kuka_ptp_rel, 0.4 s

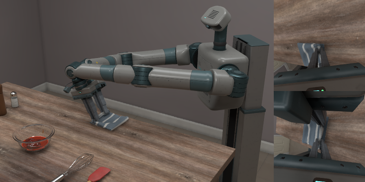R joints 80 24 -71 74 -68 88 -172, 649 -26 24, -29 53 -79, 58 -57 -59, 11. L joints 98 -6 -109 31 -67 108 82, 705 35 28, -32 18 -93, 66 -66 -36, 10. Torso joints 633. Camera 856 1739 888, -19 -90 -39, -98 21 0

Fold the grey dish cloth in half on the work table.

R: PTP_REL {A1 0.46, A2 -0.04, A3 0.55, A4 0.91, A5 -0.33, A6 0.52, A7 1.30}
R: GRIP(18.1)
L: PTP_REL {A1 1.07, A2 1.98, A3 0.47, A4 4.18, A5 0.46, A6 -0.55, A7 2.04}
L: GRIP(17.9)
